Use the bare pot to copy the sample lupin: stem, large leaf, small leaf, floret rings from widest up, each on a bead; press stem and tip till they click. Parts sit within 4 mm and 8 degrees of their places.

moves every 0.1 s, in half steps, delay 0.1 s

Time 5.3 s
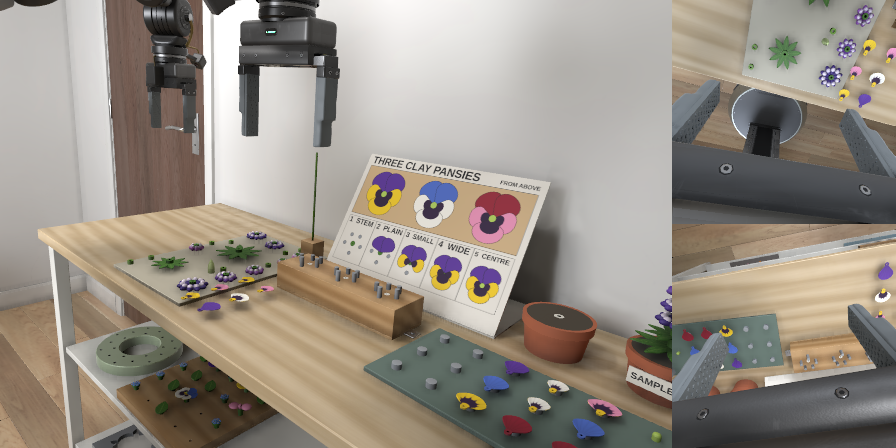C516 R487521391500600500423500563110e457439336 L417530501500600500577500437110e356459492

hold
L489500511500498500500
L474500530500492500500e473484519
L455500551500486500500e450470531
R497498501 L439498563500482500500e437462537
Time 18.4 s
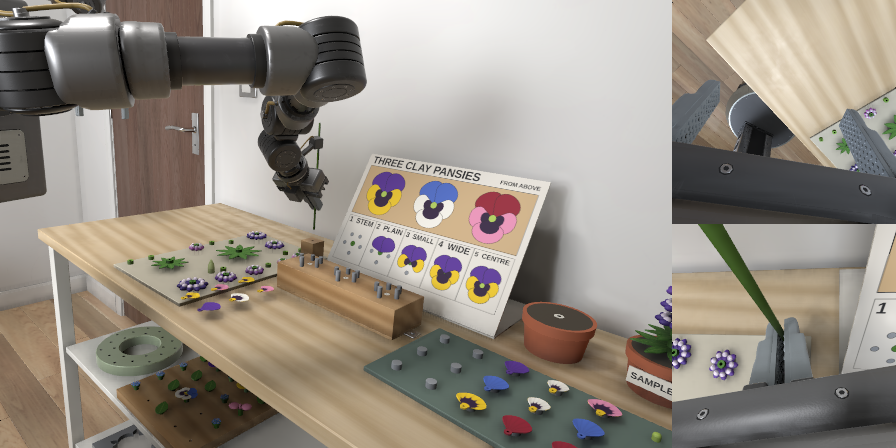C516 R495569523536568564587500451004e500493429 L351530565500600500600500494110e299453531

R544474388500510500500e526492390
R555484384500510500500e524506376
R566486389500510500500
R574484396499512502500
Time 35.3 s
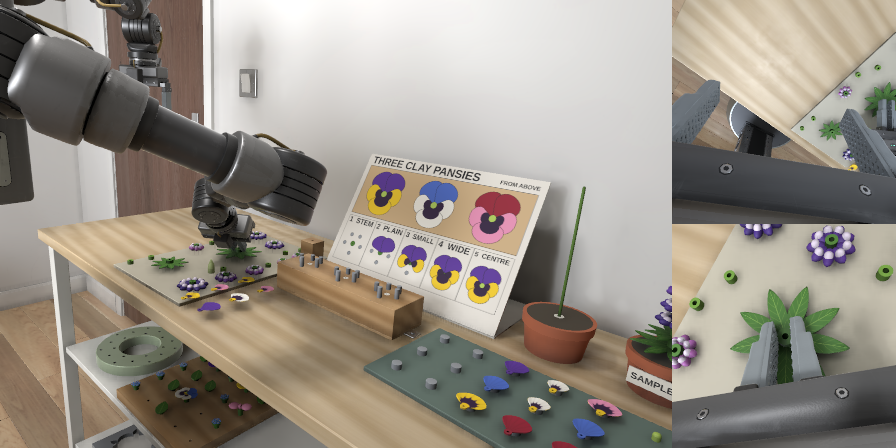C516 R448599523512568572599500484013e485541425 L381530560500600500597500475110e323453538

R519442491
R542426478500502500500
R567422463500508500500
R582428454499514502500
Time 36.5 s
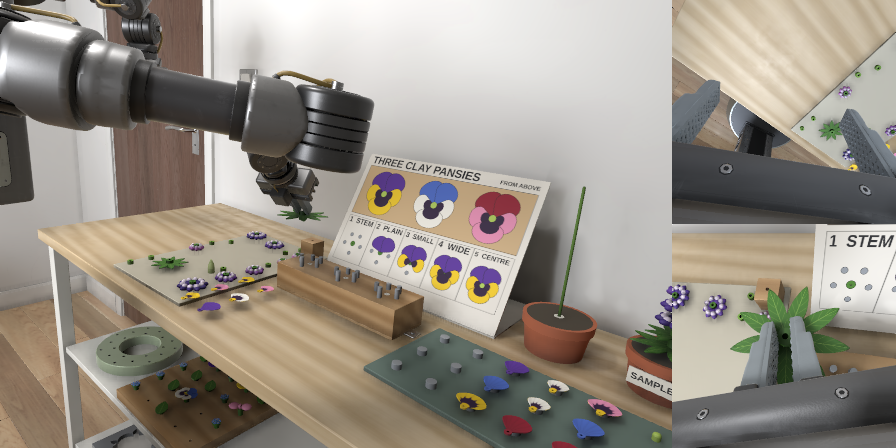C516 R496565496533568565589500455013e501515396 L381530560500600500597500475110e323453538

R600452438500522500500
R600452438500522500500
R594454440498522499500
R588460444498520499500
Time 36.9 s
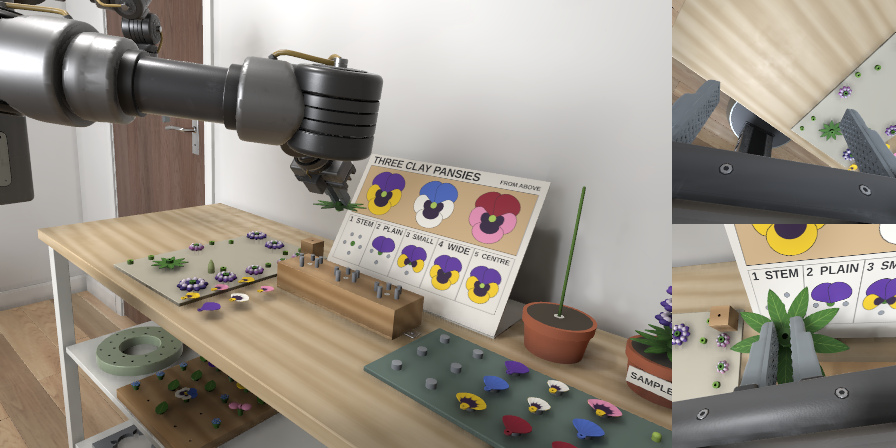C516 R514556484542568560582500442013e501510384 L381530560500600500597500475110e323453538

R588462446500520500500
R592462445500520500500e495476459
R597458443501522498500e494474463
R596456440501522498500
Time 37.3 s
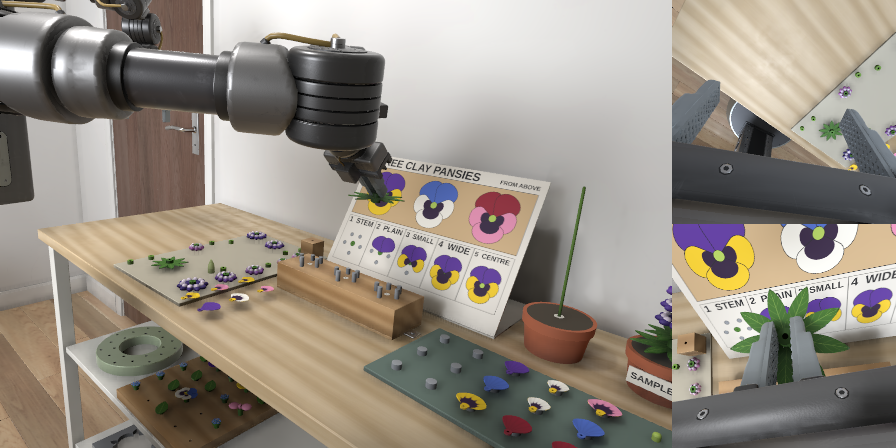C516 R530549475549568554574500433013e501505376 L381530560500600500597500475110e323453538

R596456440500522500500
R598456441500522500500
R602456438498522499500
R600456438499522497500
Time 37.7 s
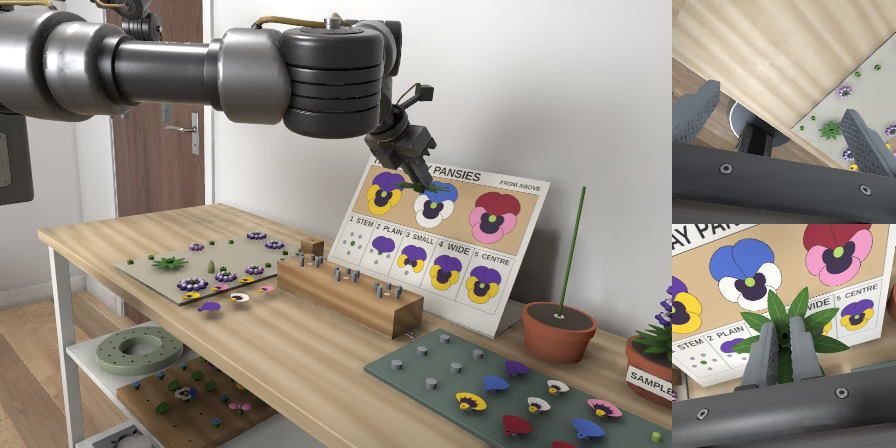C516 R549541463556568547564500423013e500502371 L381530560500600500597500475110e323454538

R602456436501524498500
R602460438500524500500
R606460438500524500500
R608462439498522499500
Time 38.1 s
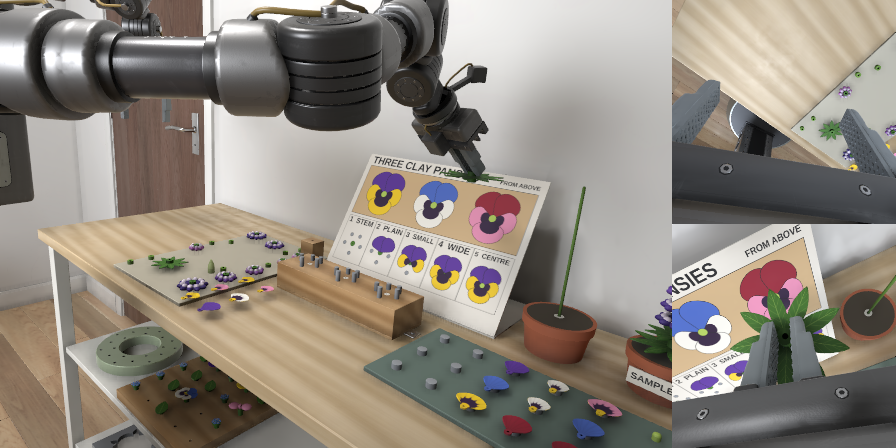C516 R569533451562569538552501414013e500500371 L381530560500600500597500475110e323453538

R609462437499522497500
R608466434499522497500
R603476435501518498500
R595488438
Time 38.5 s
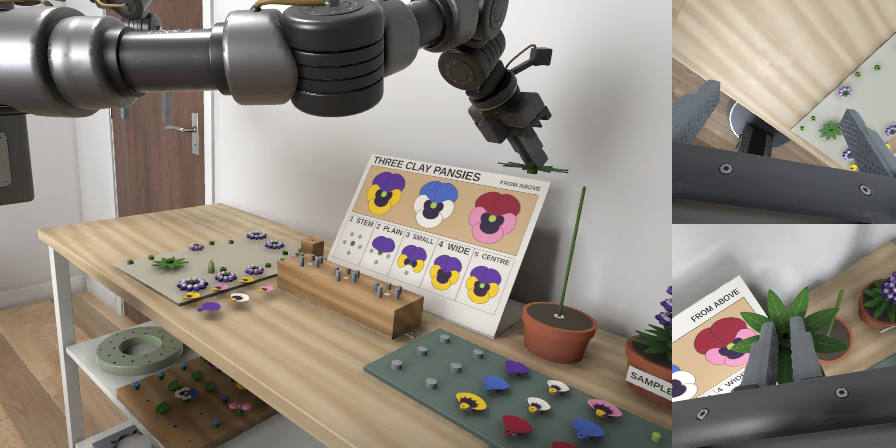C516 R589527439567569529540500408013e501496377 L381530560500600500597500475110e323453538

R577504450
R552518470
R527522487
hold
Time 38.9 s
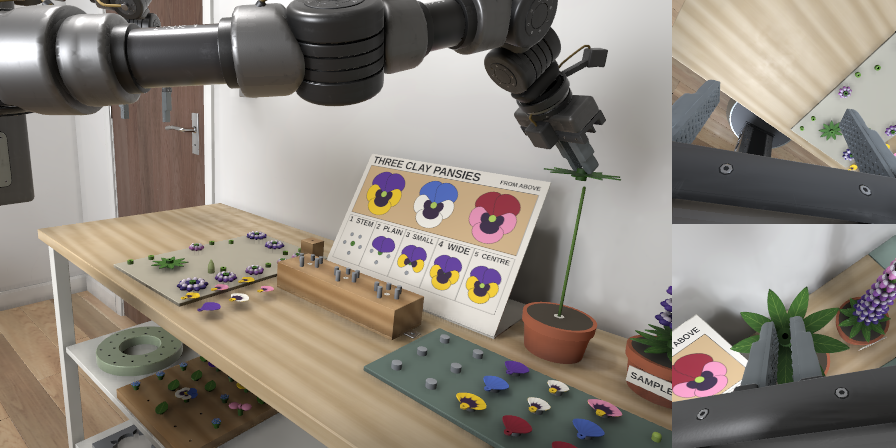C516 R600529432567568528539501408013e501495383 L381530560500600500597500475110e323453538

hold
hold
hold
R501500503
R503502503
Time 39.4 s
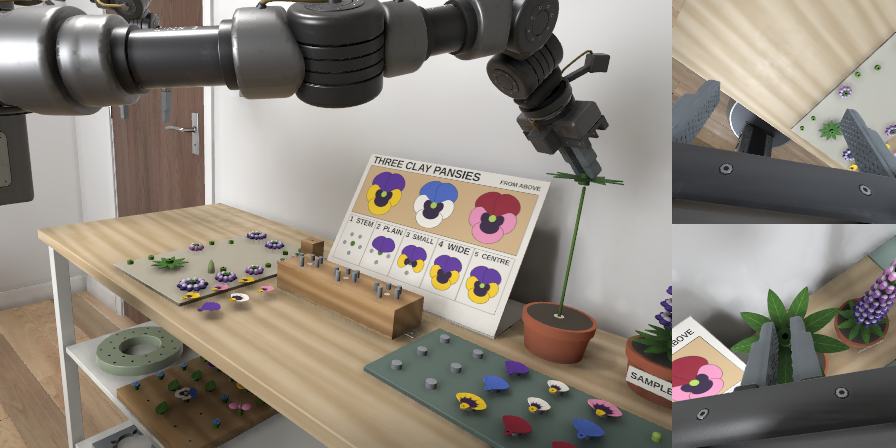C516 R601530432568568528539500408013e501495383 L381530560500600500597500475110e323453538

R503508503
R501514503
R500512500
hold
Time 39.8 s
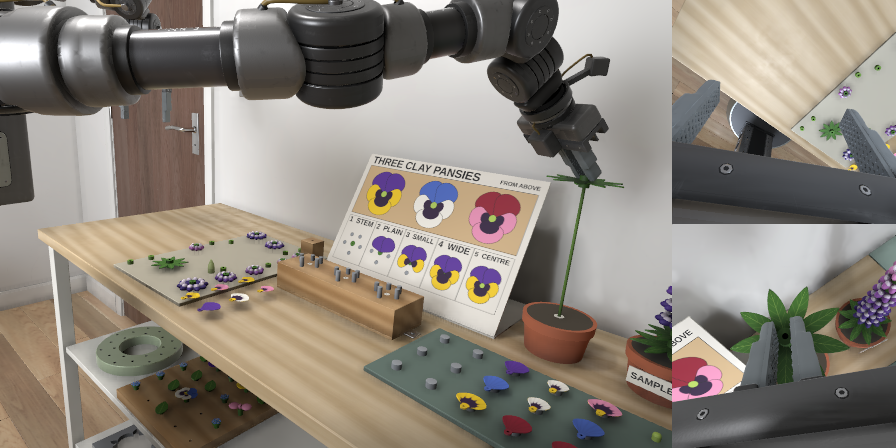C516 R601532432568568528538500408013e501496383 L381530560500600500597500475110e323454538

hold
hold
hold
hold
R498528499
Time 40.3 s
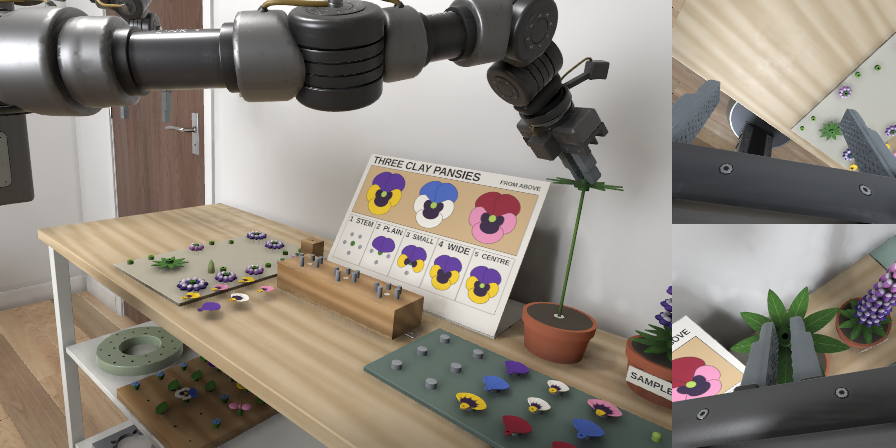C516 R601532432568568528539500408013e501496383 L381530560500600500597500475110e323454538

R498558499
R501592498
R503608499
R502618501
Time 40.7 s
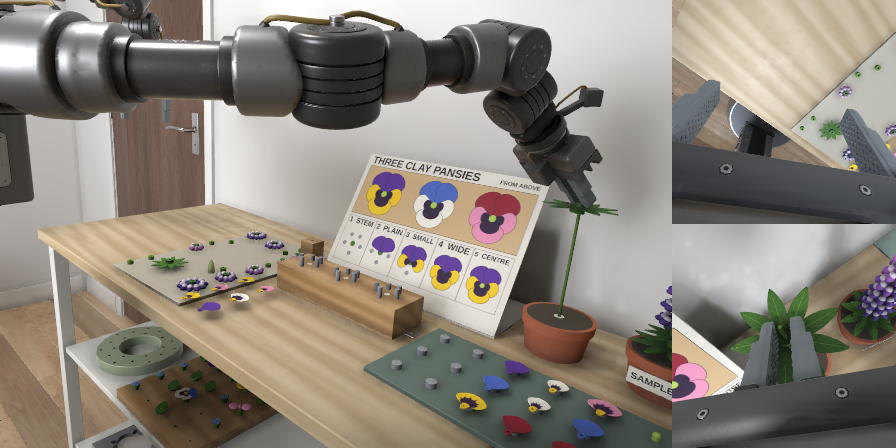C516 R601550432567568528538500408013e502504381 L381530560500600500597500475110e323454538

R499622502
R497622501
R500618500
R500608500
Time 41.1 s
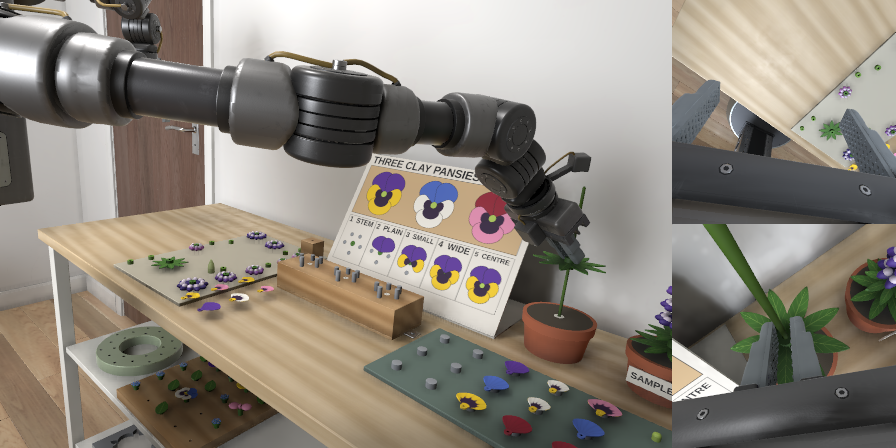C516 R601570432567568528539500408013e501515381 L381530560500600500597500475110e323453538

R498592499
R497566501
R498542499500500500514
R500520500
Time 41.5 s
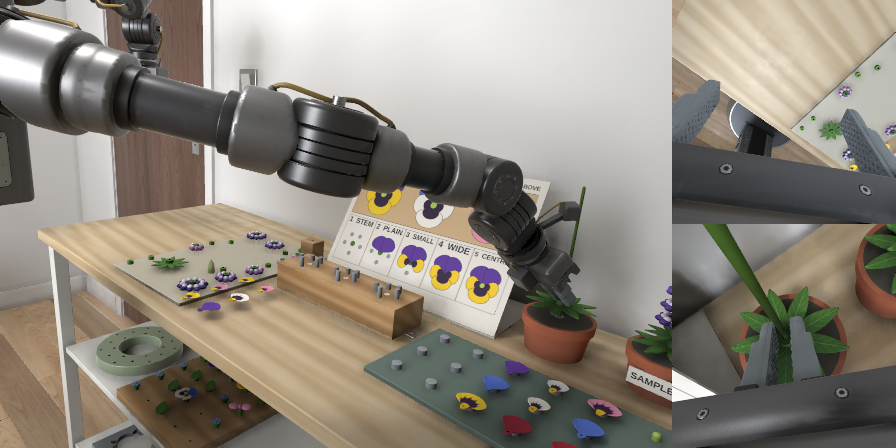C516 R601585432567568529539501408013e500522385 L381530560500600500597500475110e323453538

hold
hold
hold
hold
R482490492e502484460
